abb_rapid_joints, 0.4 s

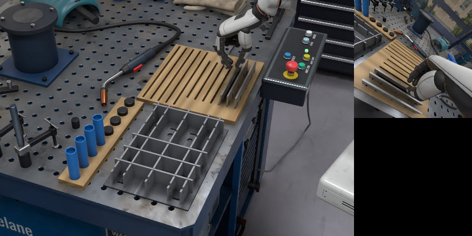R joints 16 16 109 29 35 -71, 645 -82 92, -4 -1 -100, 95 29 -5, 10, tips 22 50 177, 34 82 178, 9 82 177, -14 57 94, -30 56 84. Torso joints 542. Base. Camera -189 1246 1129, 49 -60 -63, -78 -63 0
MoveAbsJ [16.2,16.2,109.2,28.9,35.2,-71.5], vmax, fine, tool0;
g_MoveTo 10.4;
Set_thumb [21.8,50.4,176.9];
Set_index [33.7,82.3,178.4];
Set_middle [9.5,81.9,177.3];
Set_ring [-13.8,57.3,93.5];
Set_little [-30.1,55.9,84.1];
Set_torso [542.3];
Set_base [0.0,0.0,0.0];

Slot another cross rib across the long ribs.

MoveAbsJ [16.0,16.9,109.6,30.1,34.1,-72.2], vmax, fine, tool0;
g_MoveTo 10.1;
Set_index [34.3,82.5,178.3];
Set_middle [9.4,81.2,177.7];
Set_little [-29.8,56.0,84.3];
Set_base [-0.2,-0.1,0.0];
